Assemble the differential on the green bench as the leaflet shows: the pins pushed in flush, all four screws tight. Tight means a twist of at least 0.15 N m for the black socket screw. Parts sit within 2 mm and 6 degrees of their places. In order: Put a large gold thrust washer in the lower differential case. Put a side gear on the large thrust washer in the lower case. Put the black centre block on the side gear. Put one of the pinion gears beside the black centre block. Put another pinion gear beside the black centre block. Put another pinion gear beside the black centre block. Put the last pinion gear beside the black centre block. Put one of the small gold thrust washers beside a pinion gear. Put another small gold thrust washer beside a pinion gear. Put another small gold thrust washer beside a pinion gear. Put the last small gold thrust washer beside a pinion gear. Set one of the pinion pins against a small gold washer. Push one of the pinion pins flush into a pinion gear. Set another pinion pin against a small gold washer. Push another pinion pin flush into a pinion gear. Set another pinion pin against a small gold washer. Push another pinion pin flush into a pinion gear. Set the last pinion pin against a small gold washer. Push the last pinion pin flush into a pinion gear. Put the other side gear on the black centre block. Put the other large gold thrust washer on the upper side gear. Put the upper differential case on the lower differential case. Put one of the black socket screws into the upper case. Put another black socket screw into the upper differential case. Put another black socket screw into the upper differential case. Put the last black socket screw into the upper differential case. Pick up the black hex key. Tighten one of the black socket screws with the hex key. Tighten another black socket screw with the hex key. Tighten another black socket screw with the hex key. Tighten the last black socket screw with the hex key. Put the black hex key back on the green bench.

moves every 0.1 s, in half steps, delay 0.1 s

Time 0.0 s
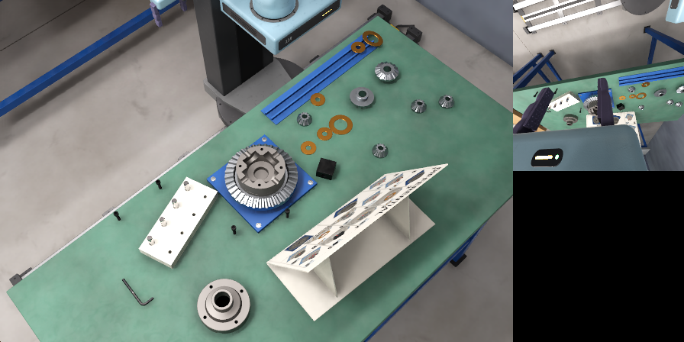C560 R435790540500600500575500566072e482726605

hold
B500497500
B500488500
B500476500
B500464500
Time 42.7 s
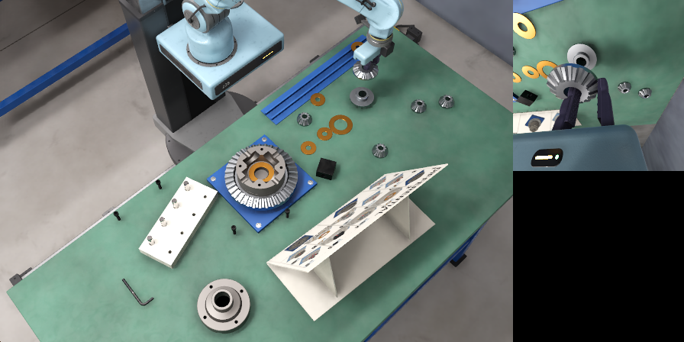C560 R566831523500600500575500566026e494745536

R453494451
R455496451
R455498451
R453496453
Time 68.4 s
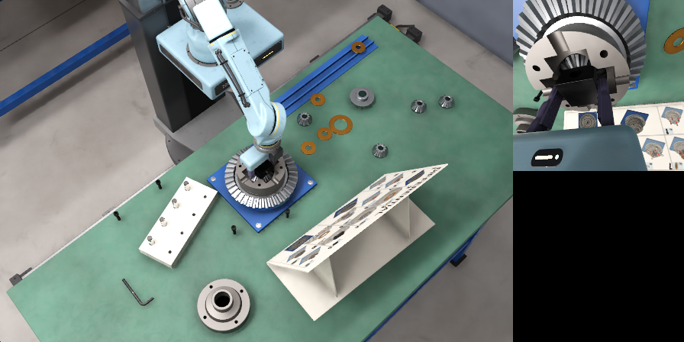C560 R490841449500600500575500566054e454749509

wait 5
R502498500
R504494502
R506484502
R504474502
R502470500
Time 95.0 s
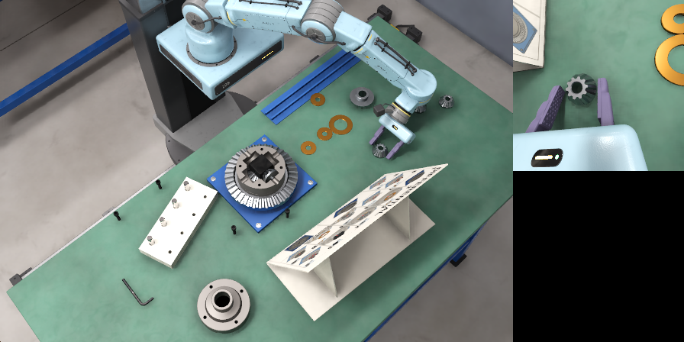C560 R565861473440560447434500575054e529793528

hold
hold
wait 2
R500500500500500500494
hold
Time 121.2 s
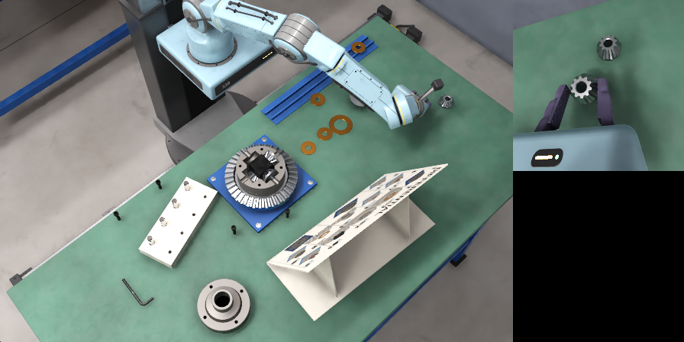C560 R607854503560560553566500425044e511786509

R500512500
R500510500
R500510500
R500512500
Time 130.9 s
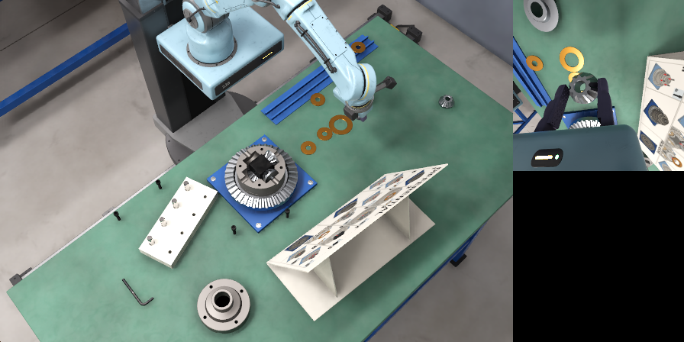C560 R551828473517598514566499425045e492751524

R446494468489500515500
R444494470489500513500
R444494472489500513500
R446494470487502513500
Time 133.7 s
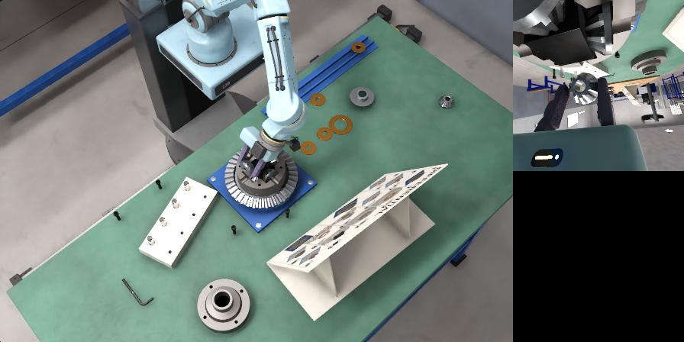C560 R481831434456581460566500425045e489749524

R498504502500500502500
R500502500
hold
hold
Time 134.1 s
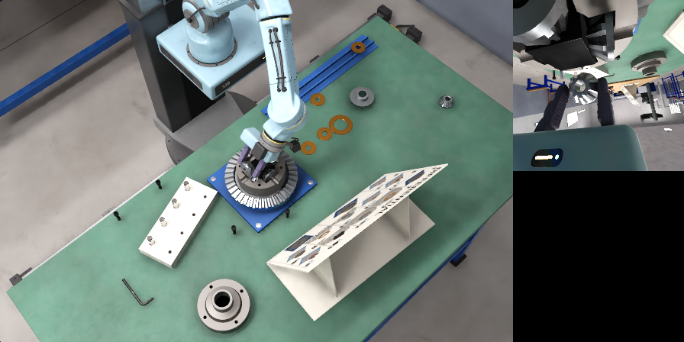C560 R481832434455580460566500425045e489750524

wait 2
R502502502
R504504502
R504504502
R504504502
R504504502
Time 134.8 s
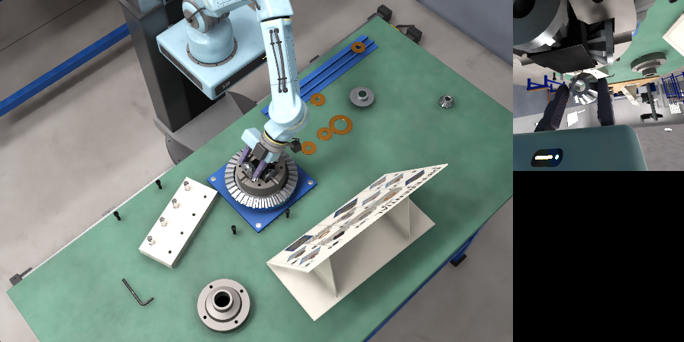C560 R482833435455580460566500425045e490750524

R504504502
R502504502
R500504500
R500506500
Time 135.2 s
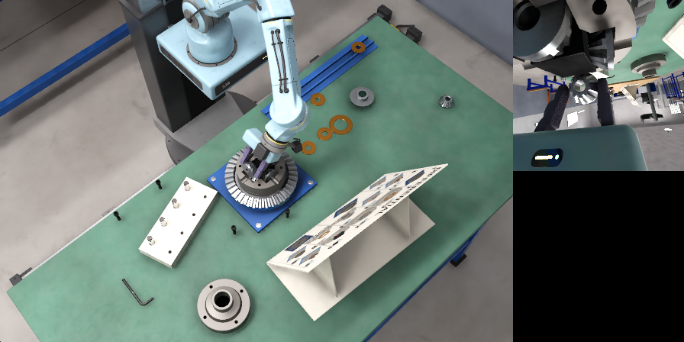C560 R482834435455580460566500425045e490751524

R500506500
R500506500
R500506500
R500506500
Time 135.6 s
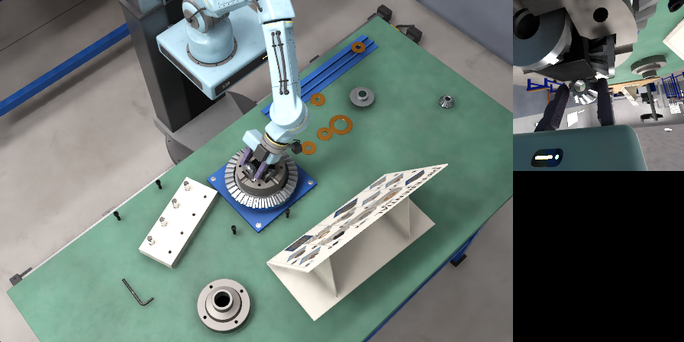C560 R482835435455580460566500425045e491751523

R500506502
R502506502
R502504500
R500504500
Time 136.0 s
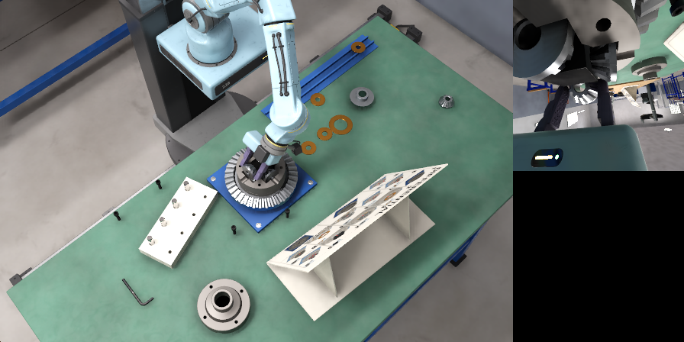C560 R482837435455580460566500425045e492752523

R498506500
R500506498
R502504498
R502502500
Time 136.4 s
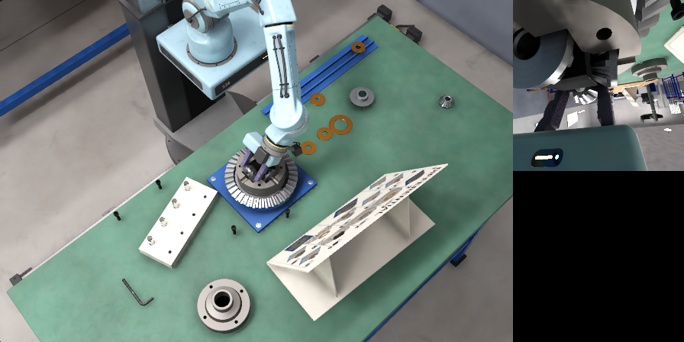C560 R482838435455580460566500425045e492753522

hold
hold
R500500500500500500515
R500500500500500500507
hold
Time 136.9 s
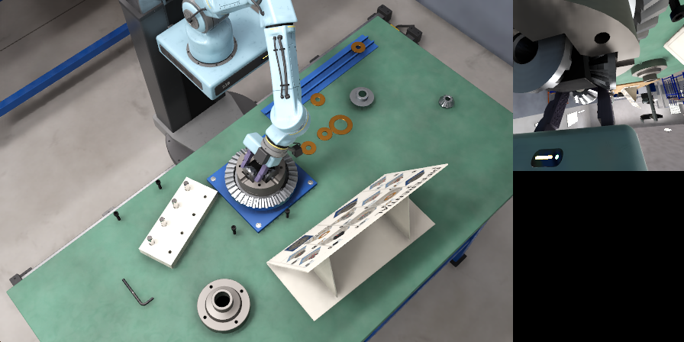C560 R482838435455580460566500425050e492753522

hold
hold
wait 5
R500492502
R502484502
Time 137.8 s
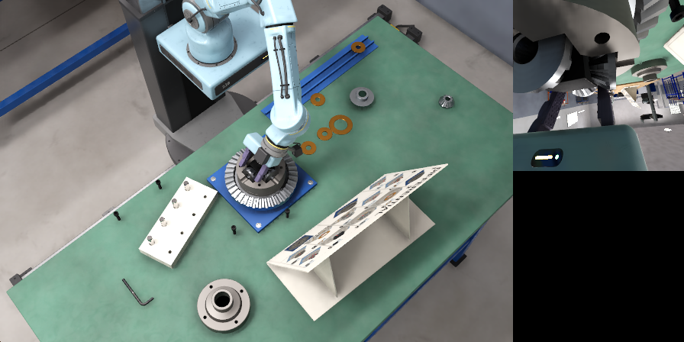C560 R482838435455580460566500425052e492752522

R504476500500502498500
R504472498502502494500
R504478502509504487500
R503484508515506481504
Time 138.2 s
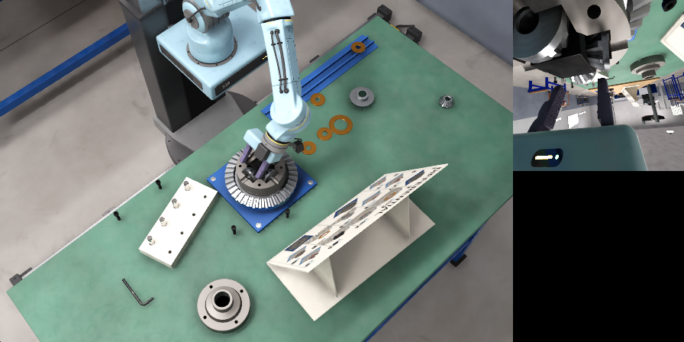C560 R483832435459584464565499424052e488750523

R507488511518506477500
R507490511518506475500
R507490511518508475500
R507490511520508475497
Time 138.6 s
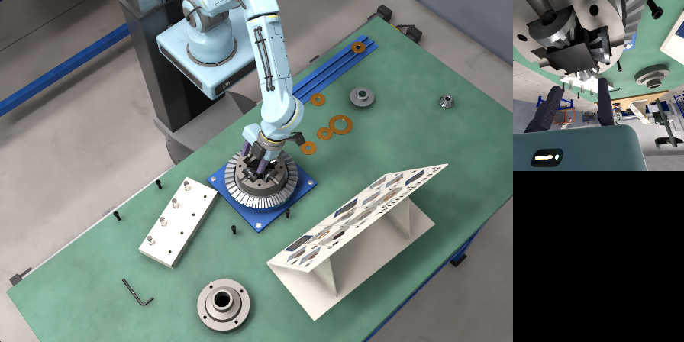C560 R485830437471593475561498421056e482748521

R509488509520506475500
R509488509518506475500
R509488509518506477500e463498483
R509488509518508477500
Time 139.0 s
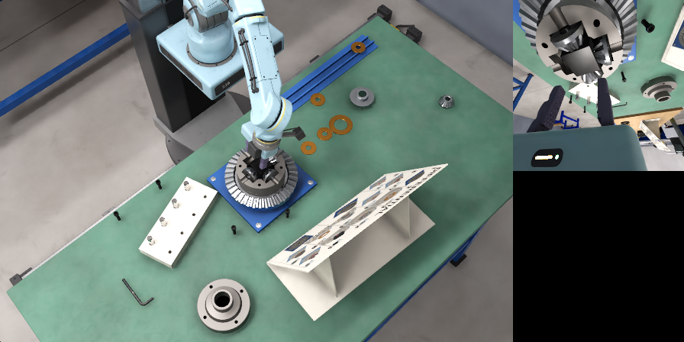C560 R487828440488599490556498417053e474747518

R504490506515506481500
R504492506511504483500
R504494504509504487504
R502496502507502492500
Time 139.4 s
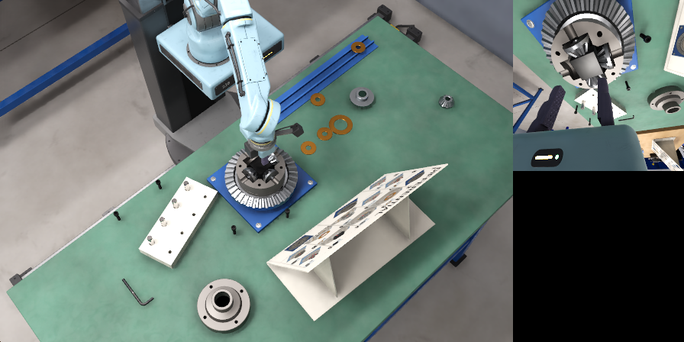C560 R488825441503600501552499415053e467747515

R502500502504500496500
R498500502500500498497
R498500500
hold
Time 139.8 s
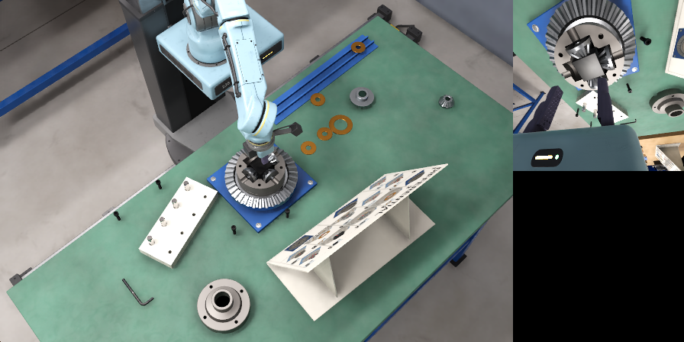C560 R488825441505600502552499415057e467747515

R500500500500500500507
R500500500
hold
hold
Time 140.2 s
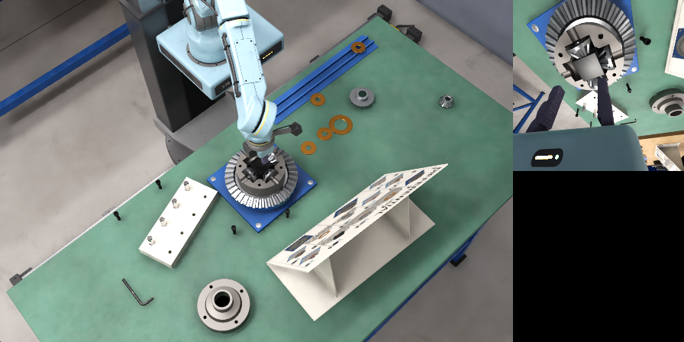C560 R488825441505600502552499415054e467747515

hold
R508498505500502498500
R517498509502504498500
R525500514502506496500
R531502516502506494500
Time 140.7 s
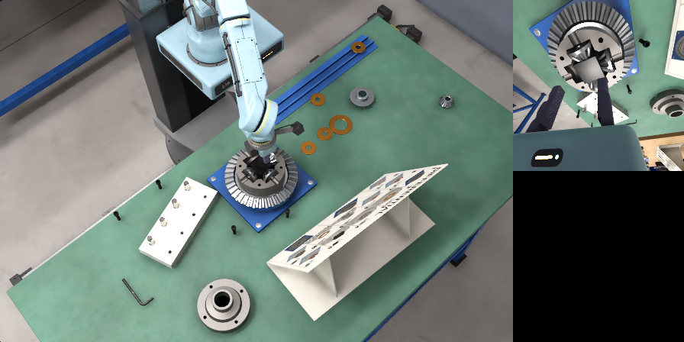C560 R491825443506600503550500414054e468746515

R539502523503508492500
R548504527503510490500
R556506530503512490500
R560504532503512490500
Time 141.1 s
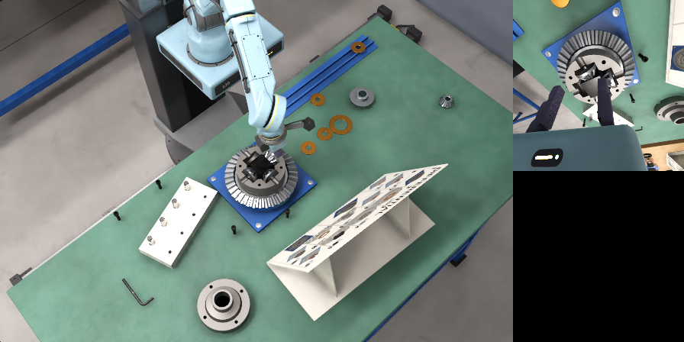C560 R500826448513599504544498410054e470745518

R564502535503512488500
R564500537505514486500
R564500535505514488500
R568502533503512488500
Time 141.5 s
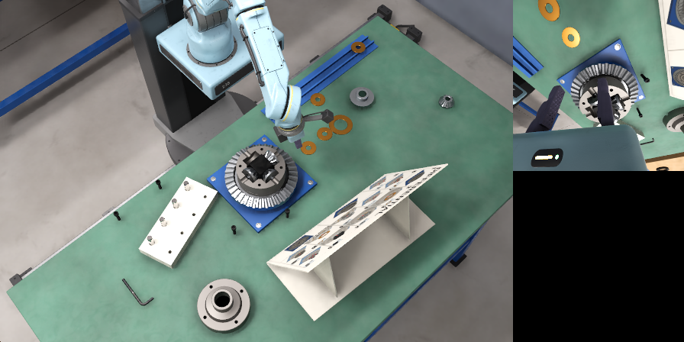C560 R514826455522597505534497406054e474744522

R568502533503512488500
R566502531503514488500
R564502533505514486500
R562502534505512486504
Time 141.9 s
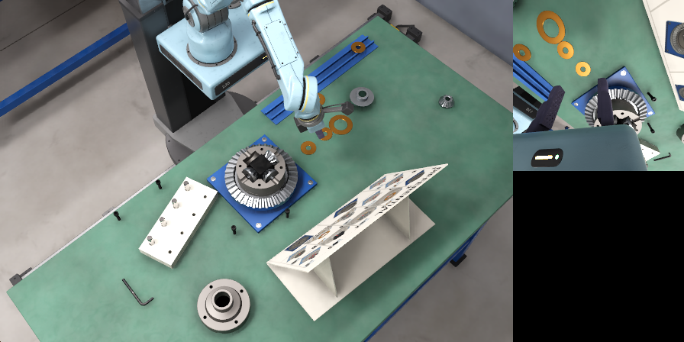C560 R529827462531595505524497403054e478743525

R562502534503512488500
R564502535503512488500
R562500534503514488497
R562498532503514488500
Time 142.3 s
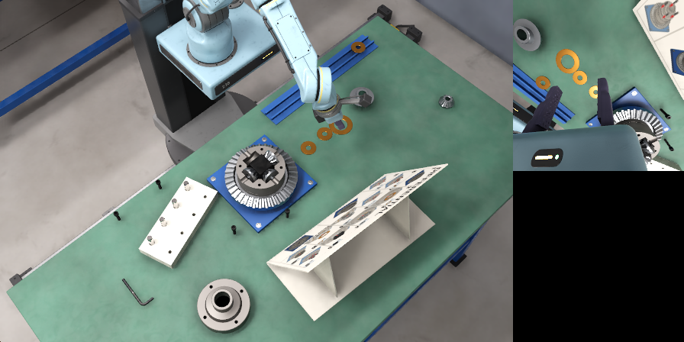C560 R543827470540591504514498401058e482743528

R564500531503512486500
R566504531503512486500
R564506531503514488500
R568510531501514488500
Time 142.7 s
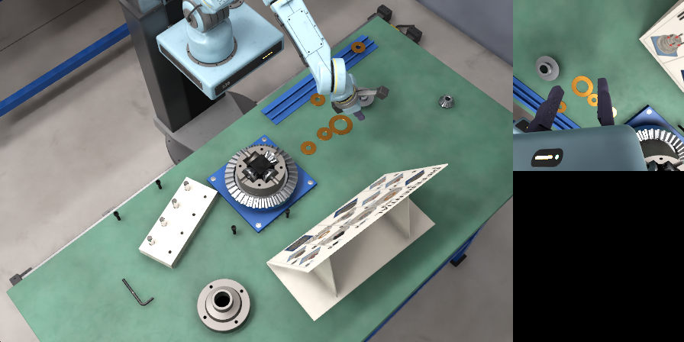C560 R558827477549587501504499400055e487744531

R568514529499512488500
R568514529499512488500e524512504
R566516529497512488500
R564518527497512488500
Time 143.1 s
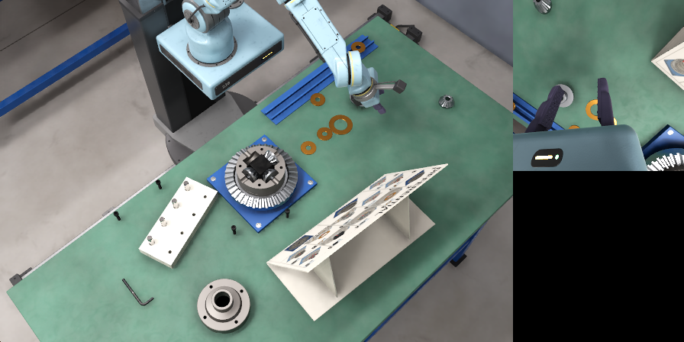C560 R573830483557582495493499400055e493747532

R564518529497512488500
R564516529497514488500
R562516528497512488500
R562514526497512488500
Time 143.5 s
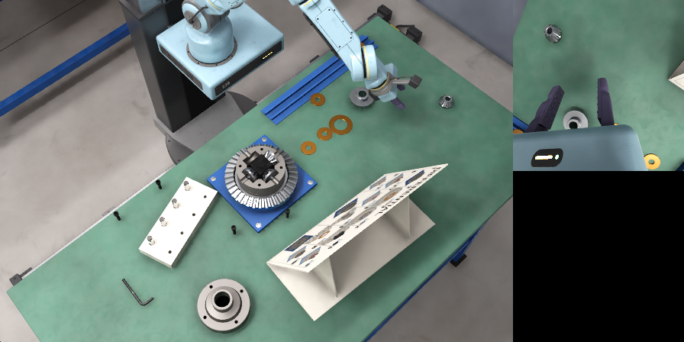C560 R587834489563577488483498401055e500750534

R562514524497512488500
R564512529497512488500
R562514528499514488500
R560516528497512488500
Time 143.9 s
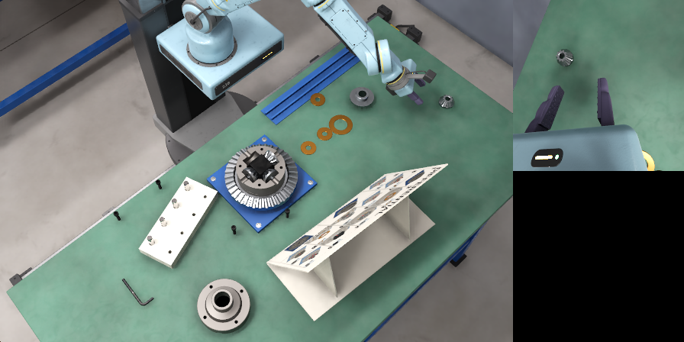C560 R601837495568571480474498404055e507756536

R562518528497512488500
R560516526497512488500
R558520526497512488500
R553526522499512488500
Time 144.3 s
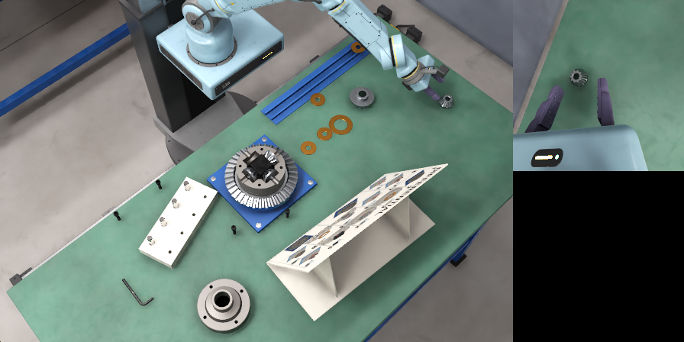C560 R615841501572564472464499407055e515763535

R537534515499508492500
R520540507
R506542502
R500538502
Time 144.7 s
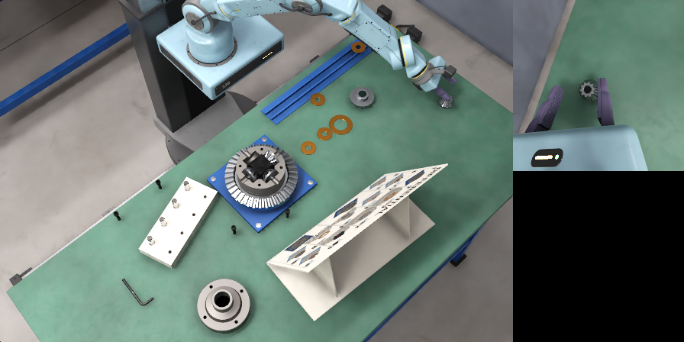C560 R622850504573560468460500409055e519772530

R498528500500500498500
R500518500
R500510498
hold
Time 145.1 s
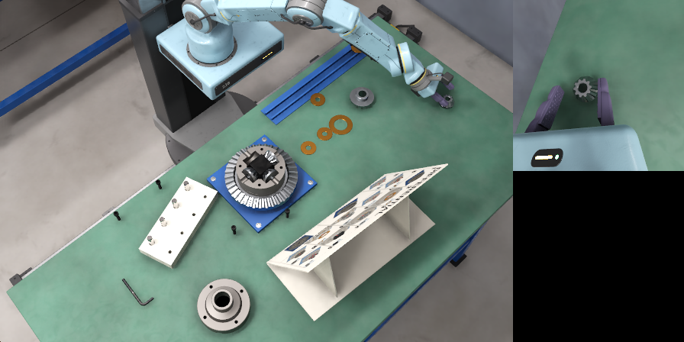C560 R621855504573560468460500409055e519775527

hold
R500500500
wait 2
R502502500
R502508500
R504512500
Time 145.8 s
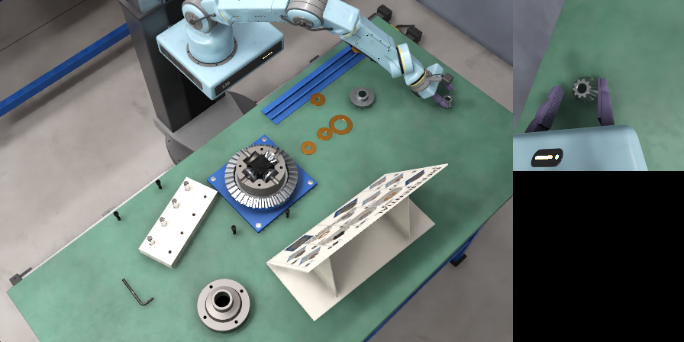C560 R622856504573560468460500408055e519776527

R504512500
R504510500
R504510500
R502508498
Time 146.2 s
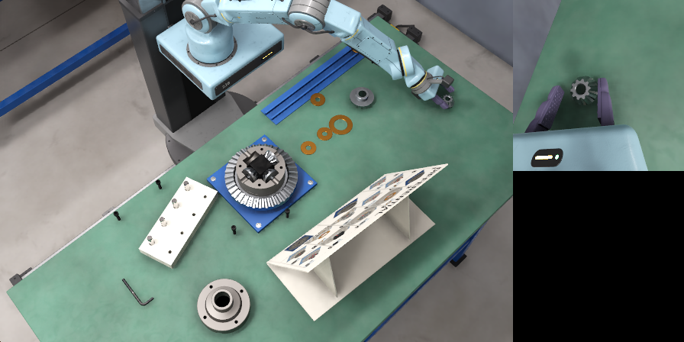C560 R623858504573560468460500408055e520778526

R502506500
R500504500
R500504500
R498504500
